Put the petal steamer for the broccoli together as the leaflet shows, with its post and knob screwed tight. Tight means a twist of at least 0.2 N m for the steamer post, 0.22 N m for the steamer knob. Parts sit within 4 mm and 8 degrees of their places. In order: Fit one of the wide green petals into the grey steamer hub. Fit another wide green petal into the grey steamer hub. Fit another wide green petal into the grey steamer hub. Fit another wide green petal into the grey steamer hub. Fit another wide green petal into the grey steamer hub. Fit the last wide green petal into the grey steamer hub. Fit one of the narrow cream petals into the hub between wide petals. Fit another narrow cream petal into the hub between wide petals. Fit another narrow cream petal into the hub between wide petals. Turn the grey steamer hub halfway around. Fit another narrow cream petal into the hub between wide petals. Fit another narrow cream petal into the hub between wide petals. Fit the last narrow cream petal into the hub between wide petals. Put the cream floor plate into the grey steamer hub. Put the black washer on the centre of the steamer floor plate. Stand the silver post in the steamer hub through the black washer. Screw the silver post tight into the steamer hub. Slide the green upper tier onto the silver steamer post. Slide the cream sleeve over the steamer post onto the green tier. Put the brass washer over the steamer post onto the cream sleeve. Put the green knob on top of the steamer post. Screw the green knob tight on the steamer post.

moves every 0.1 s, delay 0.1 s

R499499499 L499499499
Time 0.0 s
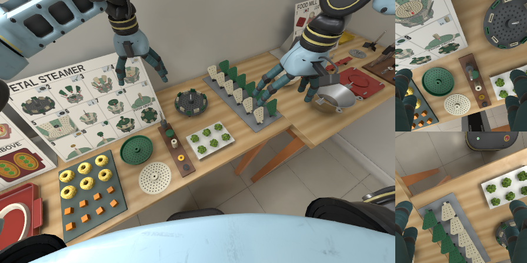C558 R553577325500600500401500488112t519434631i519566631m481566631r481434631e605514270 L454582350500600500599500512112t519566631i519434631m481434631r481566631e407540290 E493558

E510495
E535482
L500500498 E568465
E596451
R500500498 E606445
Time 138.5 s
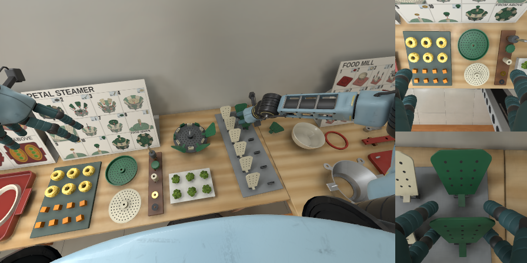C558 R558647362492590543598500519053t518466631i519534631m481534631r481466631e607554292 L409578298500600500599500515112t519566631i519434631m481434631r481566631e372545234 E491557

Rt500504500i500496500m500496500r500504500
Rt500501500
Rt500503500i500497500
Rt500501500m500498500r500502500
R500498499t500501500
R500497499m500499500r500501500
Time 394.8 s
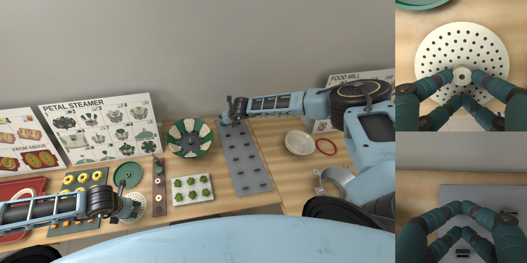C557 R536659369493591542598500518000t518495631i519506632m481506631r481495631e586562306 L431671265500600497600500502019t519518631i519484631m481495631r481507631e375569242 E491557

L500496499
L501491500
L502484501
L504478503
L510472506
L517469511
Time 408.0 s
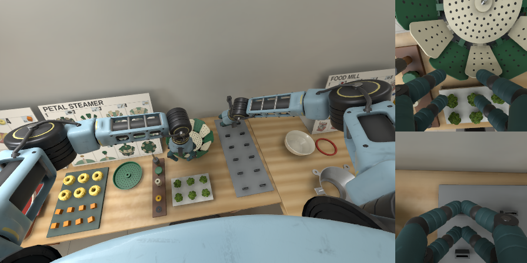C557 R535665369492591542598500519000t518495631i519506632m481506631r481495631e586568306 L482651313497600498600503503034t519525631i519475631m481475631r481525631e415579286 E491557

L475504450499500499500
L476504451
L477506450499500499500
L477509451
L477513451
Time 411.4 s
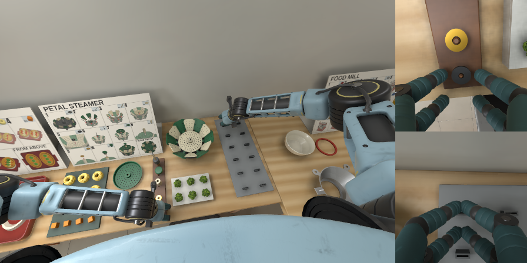C557 R539657366492591542598500519000t518495631i519506632m481506631r481495631e589561303 L463667261499600498600501502031t519523631i519476631m481477631r481523631e393581259 E491557

hold
hold
L500501498
hold
L500501498
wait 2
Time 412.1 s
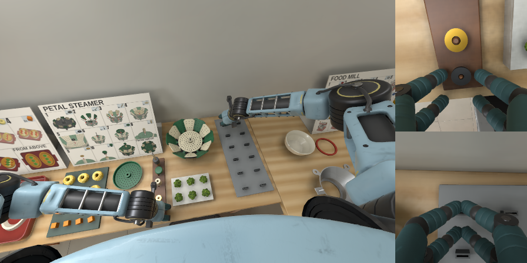C557 R536659369493591542598500518000t518495631i519506632m481506631r481495631e586562305 L460669263500600498600500502031t519523631i519476631m481476631r481523631e390583262 E491557

Lt500494500i500506500m500505500r500495500
hold
Lt500494500i500506500m500505500r500494500
Lt500499500i500502500m500502500r500498500
Lt500496498i500506498m500505498r500495498
hold
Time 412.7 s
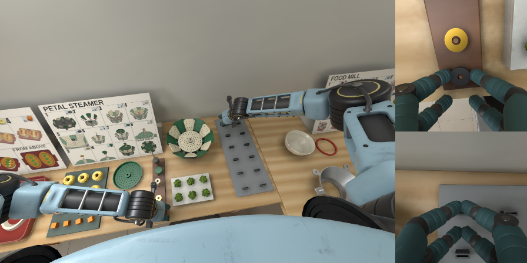C557 R537661369492591542598500519000t518495631i519506632m481506631r481495631e588564306 L462670263500600498600500502020t519518632i519481632m481481631r481518631e392584261 E491557

Lt500495499i500506498m500505499r500495499
Lr500497499
hold
hold
hold
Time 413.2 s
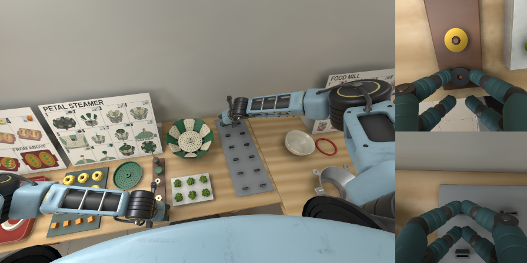C557 R537660369492591542598500519000t518495631i519506632m481506631r481495631e588564306 L462670263500600498600500502018t519516631i519482631m481486630r481513629e392584262 E491557

L500498499
L500497499t500497499m500499500r500501501
L500494498i500504499
L499493498m500498500
L500491499r500501500
L500490499t500498499i500504499
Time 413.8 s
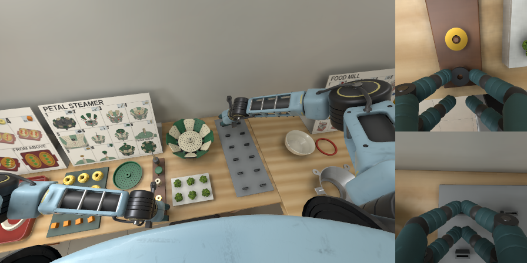C557 R537661369492591542598500519000t518495631i519506632m481506631r481495631e588564306 L462669263500600498600500502018t519516631i519482631m481486630r481514630e392584261 E491557

Lt500497499
Li500506499m500501500r500499500
Li500506498
hold
Lm500501500
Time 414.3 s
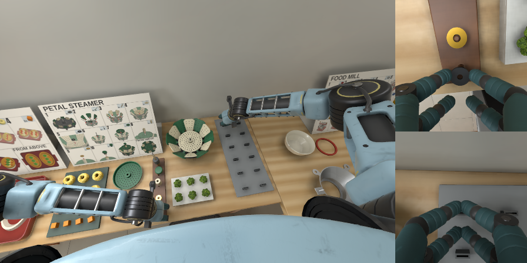C557 R537661369492591542598500519000t518495631i519506632m481506631r481495631e588564306 L462667262500600498600500502018t519516631i519482631m481485630r481514630e391583261 E491557

Lt500496499
L500497500
L501493501
L502486505
L504480509
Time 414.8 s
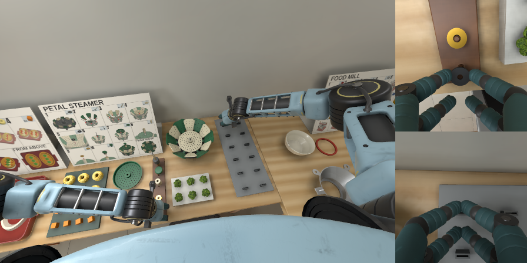C557 R536659369493591542598500518000t518495631i519506632m481506631r481495631e586562305 L460664263500600498600500502018t519516631i519482631m481486630r481513630e389581262 E491557

L505476516t500497499i500505499
L507475525i500504499m500499500
L509476533r500501500
L512477538t500498499
L515479539
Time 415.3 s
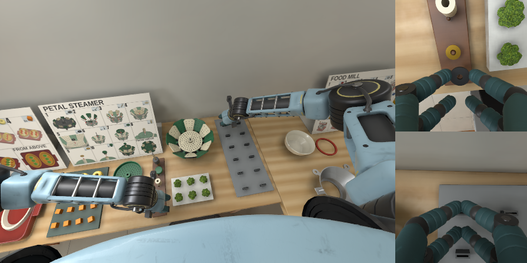C557 R536659369493591542598500518000t518495631i519506632m481506631r481495631e586562306 L463655272500600498600500502018t519516631i519482631m481485630r481513630e391577267 E491557

L518481539t500497499i500506498m500501500r500499500
L520484538
L520486537
L520489538
L520491539
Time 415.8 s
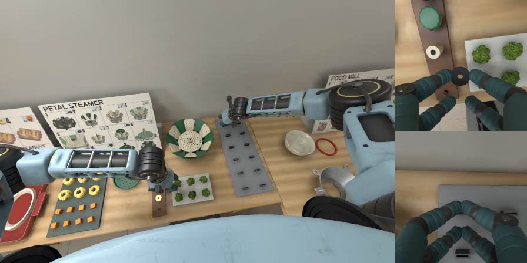C557 R537661369492591542598500519000t518495631i519506632m481506631r481495631e588564306 L471650286499600498600501502018t519516631i519482631m481486630r481513630e398577274 E491557

L520494540
L519496541
L519497542
L519498543
L519498543
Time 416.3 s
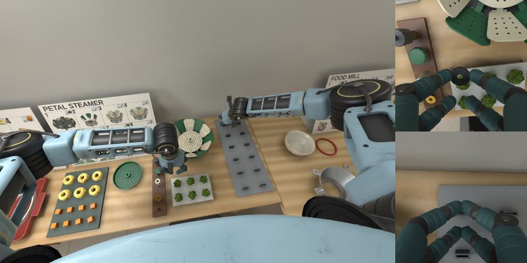C557 R537661369492591542598500519000t518495631i519506632m481506631r481495631e588564306 L479647303499600497600501502018t519516631i519482631m481486630r481513630e408576282 E491557

L518498543
L517498543
L516499543
L515503543
L514507541
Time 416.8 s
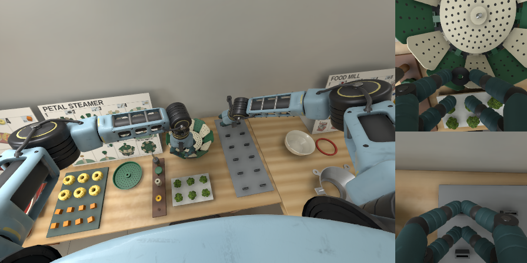C557 R537661369492591542598500519000t518495631i519506632m481506631r481495631e588564306 L486647321499600497600501502018t519516631i519482631m481486630r481513630e420575288 E491557

L511512537
L509516531
L506517522
L503516513
L500512505
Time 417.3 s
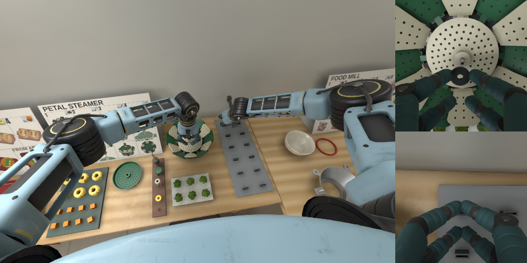C557 R537661368492591542598500519000t518495631i519506632m481506631r481495631e588564305 L491652336499600497600501502018t519516631i519482631m481486630r481513630e434576290 E491557

L499508501
hold
hold
hold
hold
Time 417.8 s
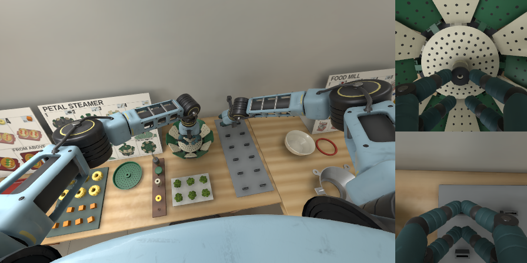C557 R537661369492591542598500519000t518495631i519506632m481506631r481495631e588564306 L492655338499600498600501502018t519516631i519482631m481486630r481513630e437578290 E491557

hold
hold
L498499498
hold
L498499498
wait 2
L499500497
L499501497
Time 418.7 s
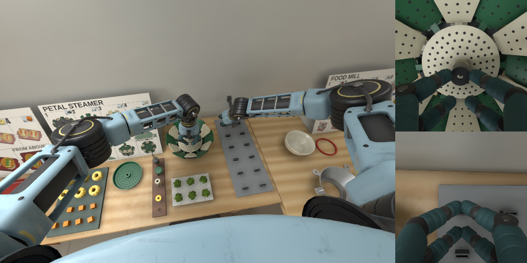C557 R537661368492591542598500519000t518495631i519506632m481506631r481495631e588564306 L492655338499600498600501502018t519516631i519482631m481486630r481513630e436578290 E491557

L499502496
L499502497
hold
hold
hold
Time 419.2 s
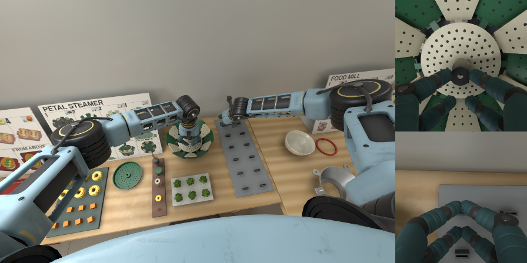C557 R537661368492591542598500519000t518495631i519506632m481506631r481495631e588564306 L492656337499600498600501502018t519516631i519482631m481486630r481513630e436578290 E491557

hold
L500500499
hold
hold
L499500499
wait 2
L499500499
L499501498
L499502498
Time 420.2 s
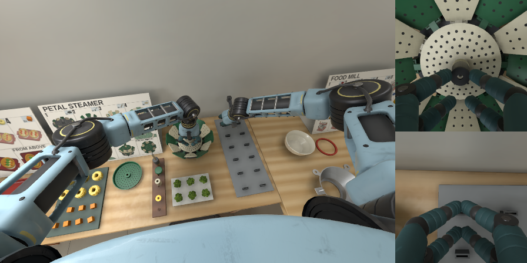C557 R537661368492591542598500519000t518495631i519506632m481506631r481495631e588564306 L492656337499600498600501502018t519516631i519482631m481486630r481513630e436578290 E491557

L499503499
L499503499
L500503499
L500502499
hold
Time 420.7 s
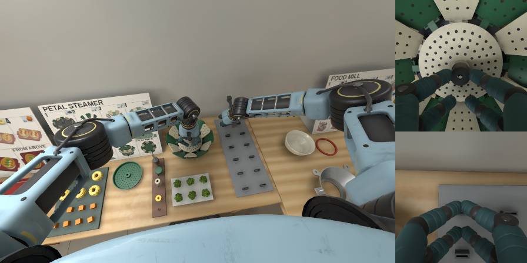C557 R537661368492591542598500519000t518495631i519506632m481506631r481495631e588564306 L492658337499600498600501502018t519516631i519482631m481486630r481513630e437579290 E491557

hold
hold
L499500498
L499502498
L499503498
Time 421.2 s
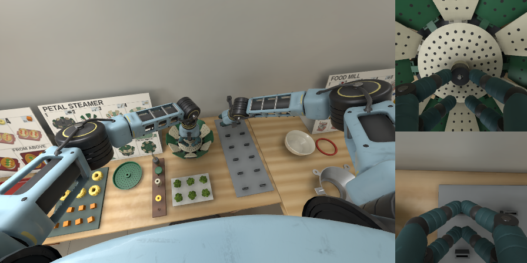C557 R537661369492591542598500519000t518495631i519506632m481506631r481495631e588564306 L492658337500600498600501502018t519516631i519482631m481486630r481513630e437579290 E491557

L499504499
L499505499
L499505499
L499504498
hold
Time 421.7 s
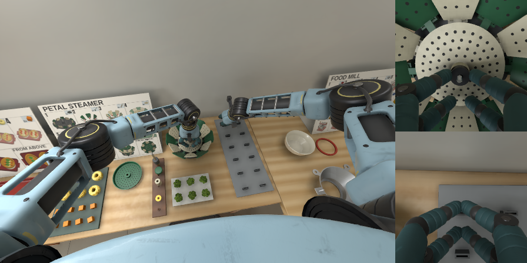C557 R537661368492591542598500519000t518495631i519506632m481506631r481495631e588564306 L492660337499600498600501502018t519516631i519482631m481486630r481513630e438580289 E491557

hold
hold
Lt500497499i500504499
Lt500499500i500501500
Lt500501500i500499500m500499500r500501500
Lt500504500i500497500m500496500r500504500
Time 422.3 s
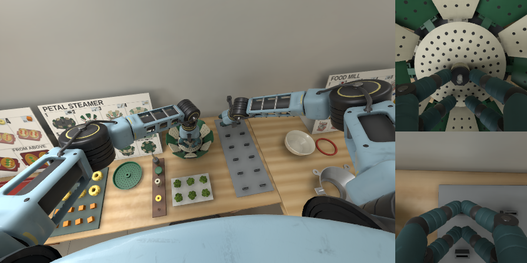C557 R537661369492591542598500519000t518495631i519506632m481506631r481495631e588564306 L492661337499600498600501502018t519517631i519482631m481486630r481513630e438580289 E491557

Lt500506500i500495500m500494500r500506500
Lt500507500i500493500m500492501r500510501
Li500495500m500493501
Lr500506501
Lm500496501
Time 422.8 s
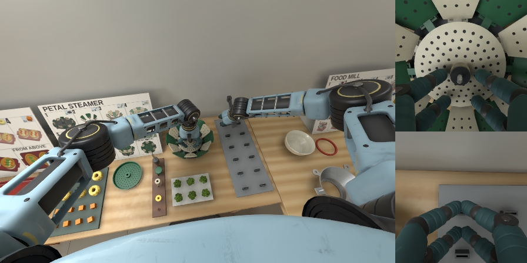C557 R537661368492591542598500519000t518495631i519506632m481506631r481495631e588564306 L492661337499600498600501502033t519524631i519475631m481478631r481522631e438580289 E491557

Lr500502500
L499499499
L499494498
L498488498
L498480498
L497474498
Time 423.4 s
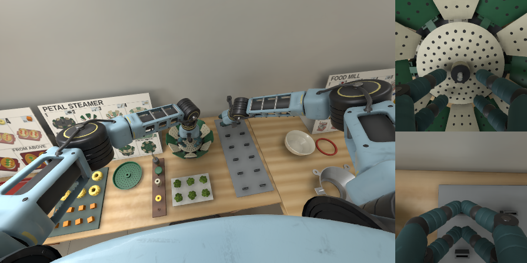C557 R537661368492591542598500519000t518495631i519506632m481506631r481495631e588564305 L492659337500600498600501502034t519525631i519475631m481476631r481524631e437580289 E491557

L494466496
L489461493t500505500i500495500m500494500r500506500
L483460488
L476463482
L470469477t500502500
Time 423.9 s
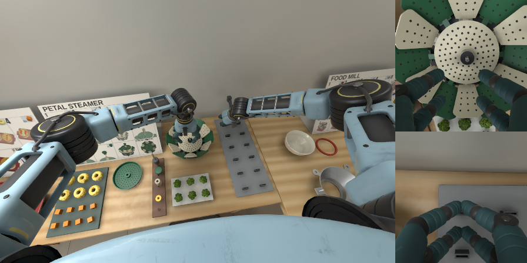C557 R537661368492591542598500519000t518495631i519506632m481506631r481495631e588564305 L487643334500600499600500502042t519529631i519471631m481471631r481529631e426573290 E491557

L467476474
L465483471
L464489469499500500500
L463493467500500500500
L462496467
